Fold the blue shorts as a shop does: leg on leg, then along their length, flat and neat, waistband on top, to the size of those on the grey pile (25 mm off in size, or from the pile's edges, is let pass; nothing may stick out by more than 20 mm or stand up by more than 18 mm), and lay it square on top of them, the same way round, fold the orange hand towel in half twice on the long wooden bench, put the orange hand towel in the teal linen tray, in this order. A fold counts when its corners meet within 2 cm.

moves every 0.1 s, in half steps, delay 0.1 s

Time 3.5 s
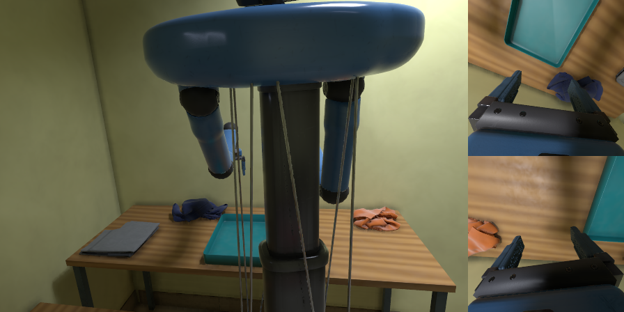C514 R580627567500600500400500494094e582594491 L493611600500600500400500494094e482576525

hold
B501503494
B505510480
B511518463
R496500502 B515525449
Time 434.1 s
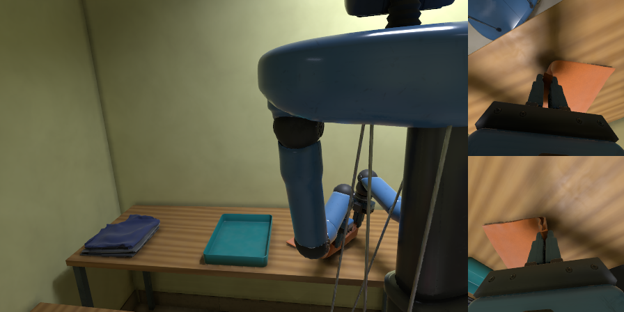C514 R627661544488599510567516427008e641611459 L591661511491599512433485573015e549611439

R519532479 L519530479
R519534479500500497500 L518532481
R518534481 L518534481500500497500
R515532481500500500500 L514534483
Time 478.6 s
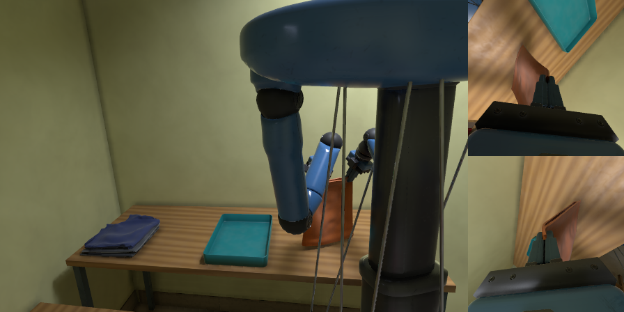C514 R617607549478587545534550420007e634599454 L571604528481586547465450579005e539597450

hold
hold
hold
hold
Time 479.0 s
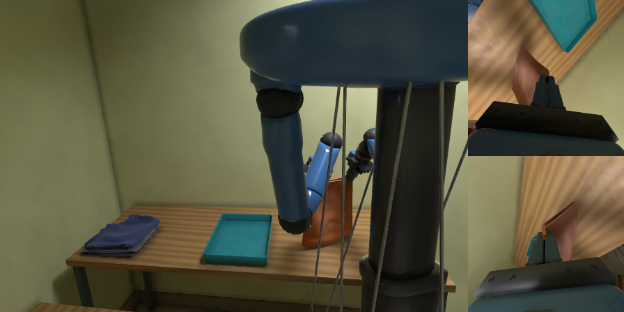C514 R617607549478587545534550420007e634599454 L571604528481586547465450579005e539597450

hold
hold
hold
L499500502
R498500503 L498502503
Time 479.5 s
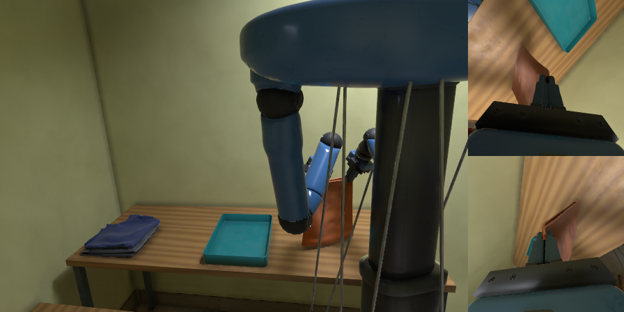C514 R617607549478587545534550420007e634599454 L571604528481586547465450579005e539597450

R495502506 L498506506
R494506511498500499500 L497514513498500499500
R492508517 L495520519
R488512521498500499500 L491524524497500500500
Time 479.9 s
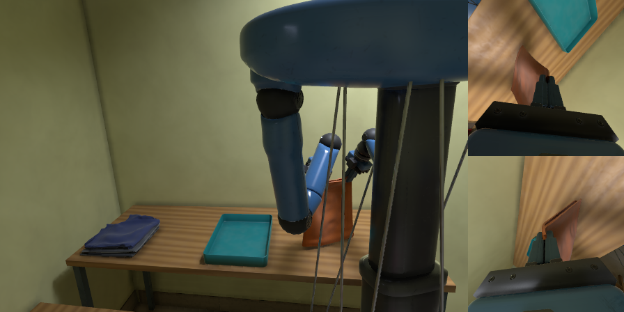C514 R617608550478587545534549420007e634599456 L571605530482587546464450579005e539597450

R487518523497500498500 L491526528496500499500
R486520527497500498500 L489526530
R485522529497500498500 L488524531497500498500
R485524529497500498500 L487522530497500498500
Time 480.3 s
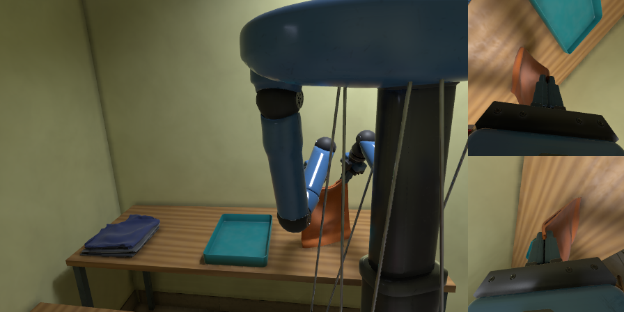C514 R614612555480588542535547419007e634598461 L569611536482588544464453580005e539597452

R488526529496500499500 L488522529496502499500
R488526529496500499500 L488524529496502499500
R488526529496500499500 L486524527497500498500
R488526529497502498500 L487526526495500496500
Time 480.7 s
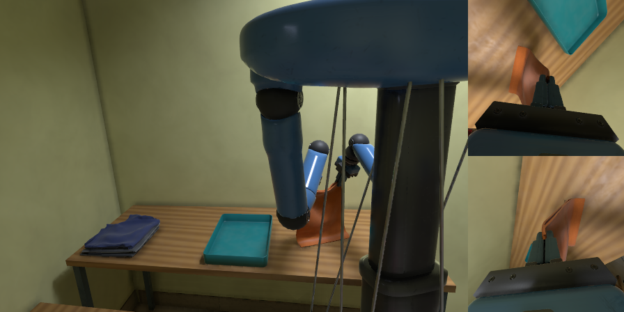C514 R611618562481590539536544418007e633598467 L566617542483590541463456582005e539596455

R486526527495502496500 L486528527494500498500
R487524526494500498500 L486528527494500498500
R489526527494500498500 L489528524494500498500
R489528527496500499500 L490528525
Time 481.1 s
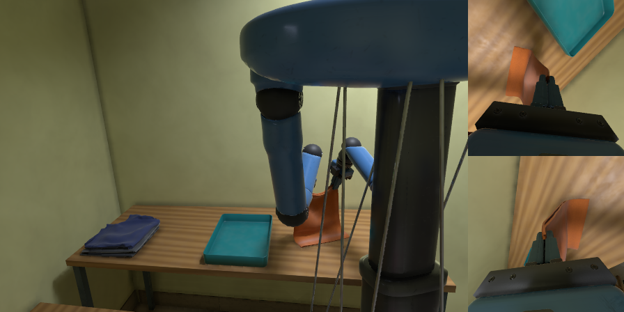C514 R608623568483592536536540416007e631597473 L563623548485592537462460584005e539595459

R490528525496500499500 L489528527496500499500
R490530523494500498500 L489530524494502498500
R489530524495500496500 L490528523494502495500
R490532523495500496500 L487528523494500495500
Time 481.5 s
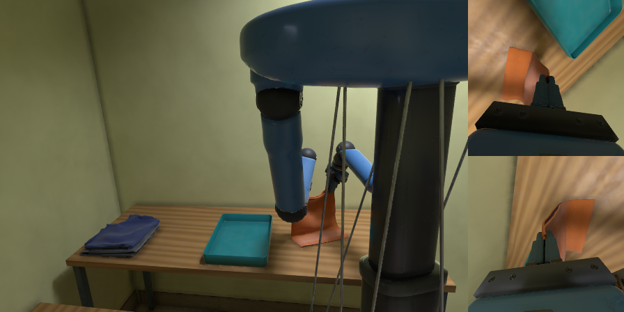C514 R606630574484593532537536414007e630595479 L561630554486593533462464585005e539594463

R490532523492500497500 L490530523492500497500
R491532521492500497500 L491532521492500497500
R491530524492500497500 L492532519492500497500
R490530523492500497500 L492534519494500498500
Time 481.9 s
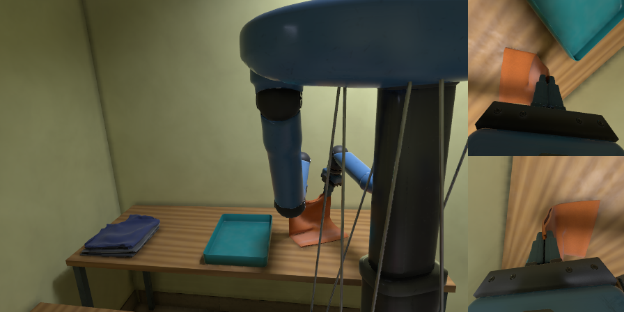C514 R604637579486595528538531413007e628593486 L558636559489595529461469587005e539592468

R490530520492500497500 L492534519492500497500
R492530517494500498500 L492532517492500497500
R493524515496500499500 L492526514494500498500
R495518509497500498500 L495518509
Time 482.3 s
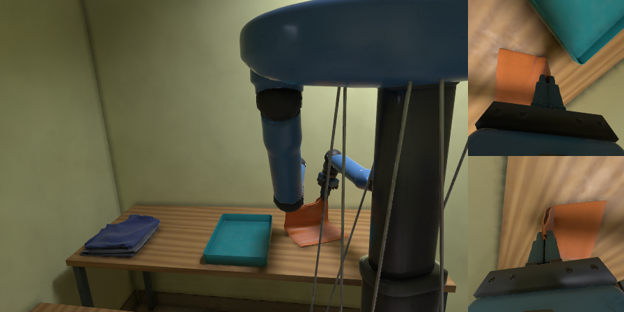C514 R601645584489597522539525411007e626590493 L556644564491597523460475588005e539590474

R498510503 L499508504498500499500
R498504499 L500502500
hold
hold
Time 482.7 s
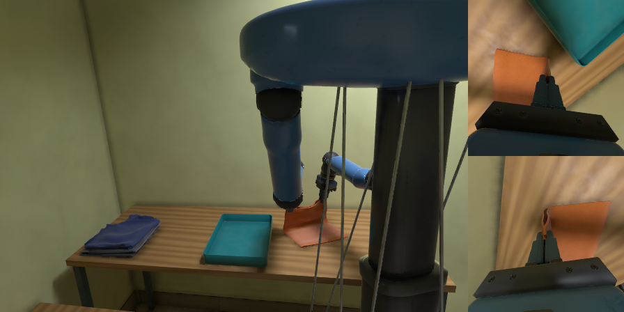C514 R601648585490597521539523411007e625589495 L556647565492597521460477589005e539589476

hold
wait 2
R502496497 L501494496
R505490494 L502488491
R508480486502500501500 L505480484503500500500
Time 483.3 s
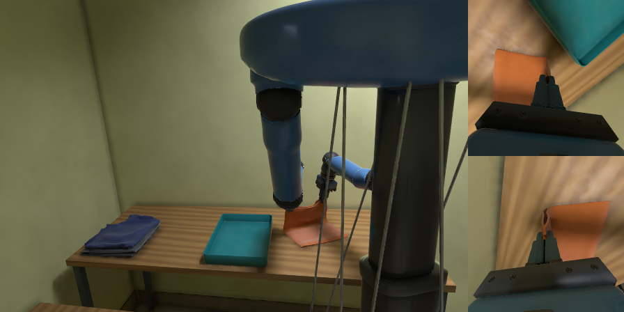C514 R601647585490597521539523411007e625589495 L556647565492597522460477589005e539589475

R512472479503500502500 L510472477504500501500
R514466473505500504500 L512466471505502504500
R515462468506500502500 L513462467505502504500
R516462467506500502500 L513460467506500502500
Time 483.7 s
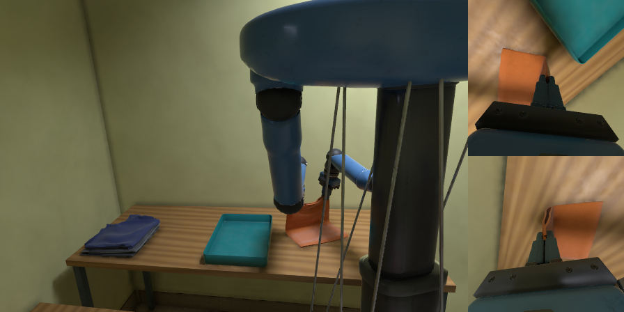C514 R603642581488596523539526412007e627592489 L558641561491596525461474588005e539591470

R516464467505500504500 L513460467506500502500
R516464467505500504500 L513462467506500502500
R517464465506500502500 L513462467506500502500
R517464465506500502500 L513464467506500502500
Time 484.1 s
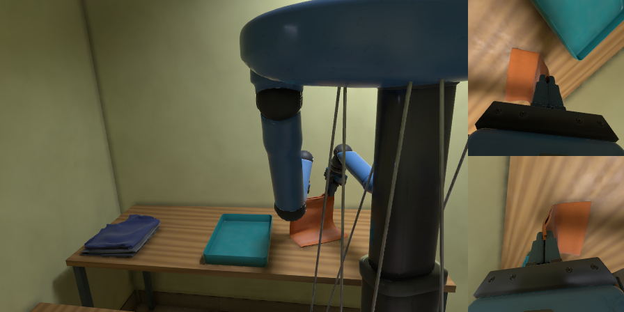C514 R607633573486595528538531413007e630595480 L561632553489595530462469587005e539594463

R516464467506502502500 L514464466506500505500
R514462466508502503500 L514464466506500505500
R514464466508500503500 L514464466508500503500
R514464466508500503500 L514464466508500503500
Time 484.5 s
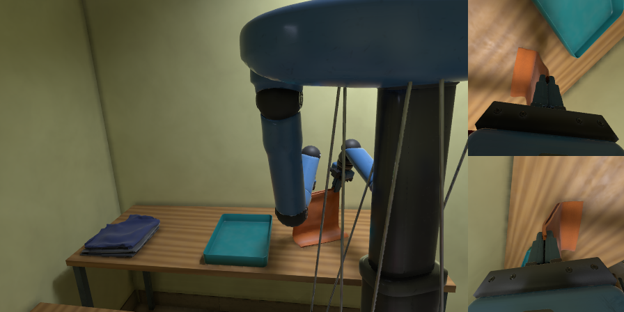C514 R610625566484593533536537414007e632597472 L564624546487593534463463585005e538595458

R514464466508500503500 L516462467508500503500
R516466464508500503500 L514464466508500503500
R517466462509500505500 L514466466509498505500
R518468461508500503500 L517468462508498503500
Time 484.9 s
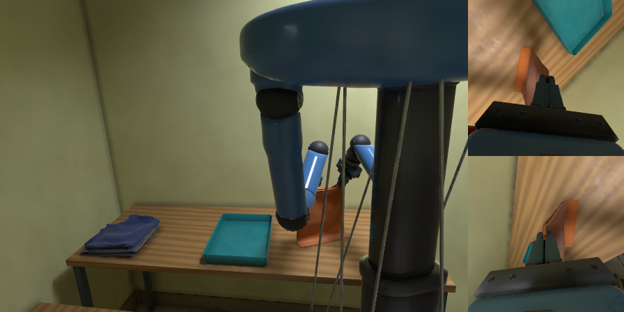C514 R613617558481590538536543417007e633598464 L567616538485591540464458583005e538597453

R518470458508500503500 L518470458508500503500
R518472458506500502500 L519472459
R516474460506500502500 L519474459505500504500
R516478464 L517480462505500504500
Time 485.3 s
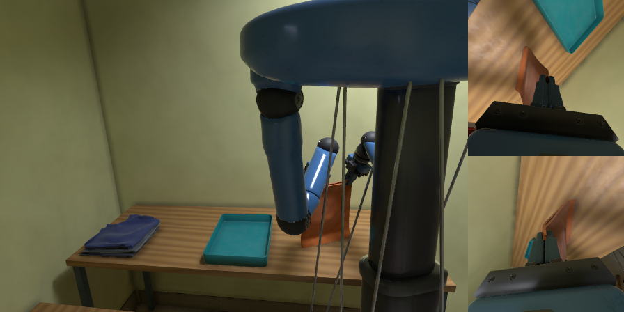C514 R617611549479588543534548419007e634599454 L571609529483588545464452580005e538597449

R513482470503500502500 L515484468504500501500
R509488479 L510490477
R505492487502500501500 L505494487502500501500
L502498494
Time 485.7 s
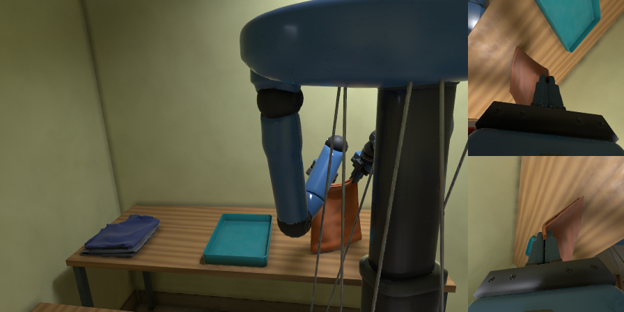C514 R620607542478586545534551421007e634598448 L574606523482586547465450579005e538598446

hold
hold
hold
hold
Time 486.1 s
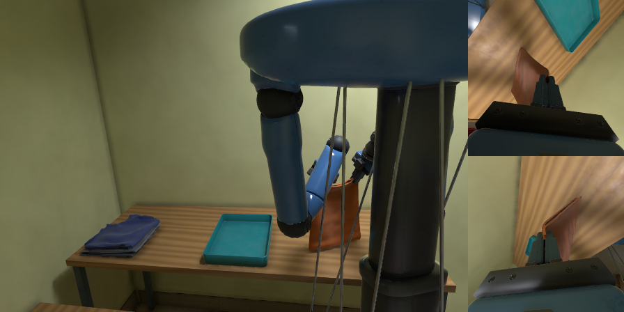C514 R621606541478586546534551421007e634598447 L575605521481586547465449579005e538598446

hold
hold
hold
hold
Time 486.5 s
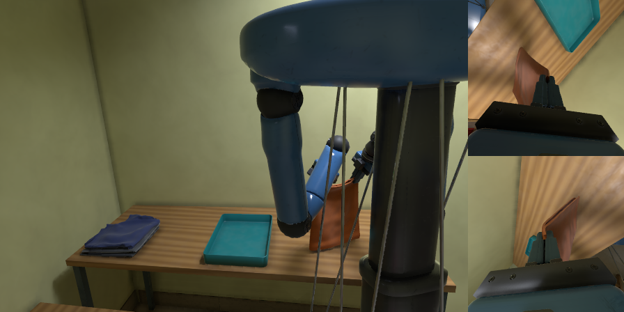C514 R621606541478586546534551421007e634598447 L575605521481586547465449579005e538598446

hold
hold
hold
hold
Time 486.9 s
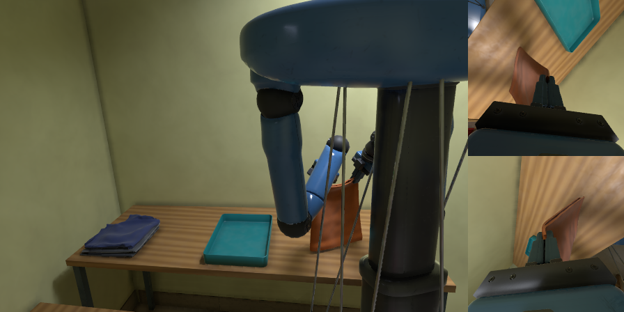C514 R621606541478586546534551421007e634598447 L575605521481586547465449579005e538598446

hold
hold
hold
hold
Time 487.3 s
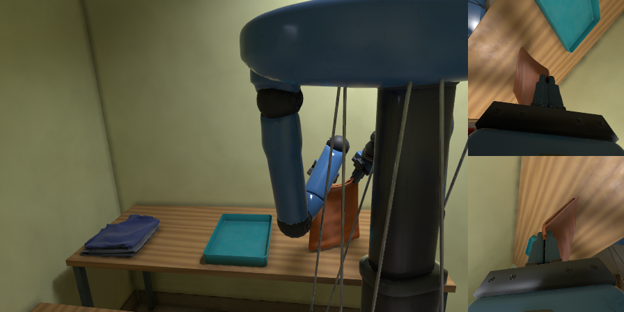C514 R621606541478586546534551421007e634598447 L575605521481586547465449579005e538598446

hold
hold
hold
hold
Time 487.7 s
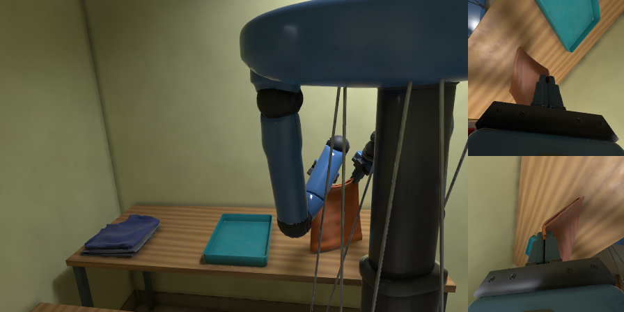C514 R621606541478586546534551421007e634598447 L575605521481586547465449579005e538598446

hold
hold
hold
hold
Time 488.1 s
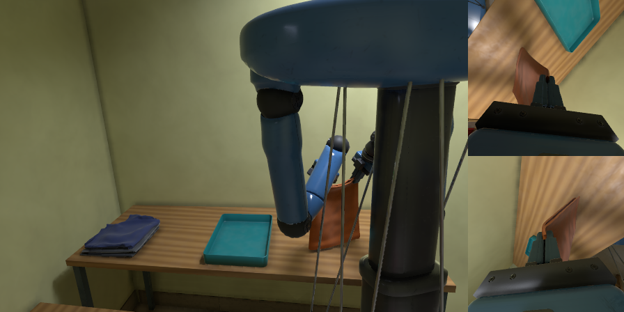C514 R621606541478586546534551421007e634598447 L575605521481586547465449579005e538598446

hold
hold
hold
R499502502 L499502502
